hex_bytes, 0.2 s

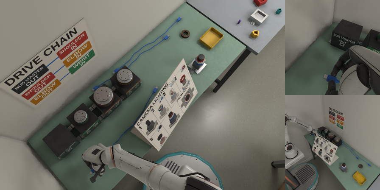R -258 1191 23, -7 90 -44, -78 23 59, 3, tips 24 48 154, 26 81 157, 9 64 89, -15 61 79, -31 59 72. Base. Camera 1245, -1 94 34, 100 1 0

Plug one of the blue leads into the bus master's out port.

81C8227A08677A48D4FEF800800800800800800800800800800800800800800800800800800
